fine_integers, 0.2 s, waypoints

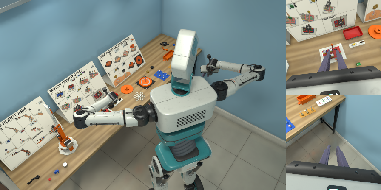R 477 -463 119, 46 -19 -87, -38 -92 0, 25. L 465 382 101, 48 19 -86, 37 -93 0, 24. Base. Camera -695 461 1403, 66 -21 -72, -35 -94 -4
47724,-46276,11893,28854,-5759,7731,2538,46453,38203,10121,-28793,-5447,-8026,2369,0,0,0

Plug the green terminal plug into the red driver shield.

47766,-46212,11971,28856,-5662,7799,2538,45752,36330,11121,-30007,-1160,-8373,2374,31,-11,-3
